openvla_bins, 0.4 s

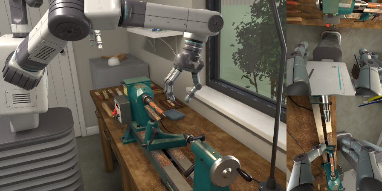R 116 4 855, -22 95 23, -92 -13 -37, 42, tips 0 -30 145, 12 29 146, -12 29 147. L -196 -218 1145, 7 94 33, 32 29 -90, 126, tips 0 75 145, 12 -74 147, -12 -74 147. Camera 660, -8 -94 -33

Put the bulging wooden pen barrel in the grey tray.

131 153 137 128 127 130 85 128 128 128 128 128 128 128 128 128 132 152 137 128 127 130 255 128 128 128 128 128 128 128 128 128
